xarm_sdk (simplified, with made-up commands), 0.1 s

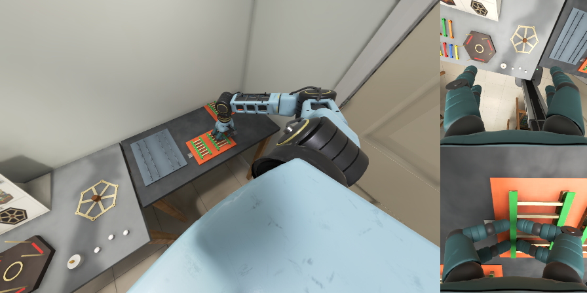R 408 -407 816, 0 0 -100, 23 97 0, 7, tips 19 -12 108, 19 11 107, -19 11 108, -19 -12 108. L 533 249 1180, 0 0 -100, 0 -100 0, 112, tips 19 66 131, 19 -66 131, -19 -66 131, -19 66 131. Base. Head -47 57. Camera 102 -52 1432, 38 -40 -84, -73 -69 0
right.set_servo_cartesian([407.9, -406.8, 816.1, -180.0, 0.1, 166.9])
right.set_gripper_position(53)
right.move_thumb(18.6, -11.9, 107.8)
right.move_index(18.6, 11.3, 107.3)
right.move_middle(-18.6, 10.9, 107.7)
right.move_ring(-18.6, -11.8, 107.5)
left.set_servo_cartesian([533.3, 248.7, 1180.1, -180.0, 0.1, 0.0])
left.set_gripper_position(850)
left.move_thumb(18.6, 66.1, 131.0)
left.move_index(18.6, -66.1, 131.0)
left.move_middle(-18.6, -66.1, 131.0)
left.move_ring(-18.6, 66.1, 131.0)
base.move(0.0, 0.0, 0.0)
head.move(-46.7, 56.5)

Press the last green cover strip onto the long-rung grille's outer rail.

right.set_servo_cartesian([408.2, -406.6, 838.1, -180.0, 0.1, 166.9])
right.set_gripper_position(201)
right.move_thumb(18.6, -20.9, 108.7)
right.move_index(18.6, 21.6, 108.3)
right.move_middle(-18.6, 21.8, 108.6)
right.move_ring(-18.6, -21.1, 108.5)
left.set_servo_cartesian([533.5, 248.6, 1179.9, -180.0, 0.1, 0.0])
head.move(-46.6, 56.5)
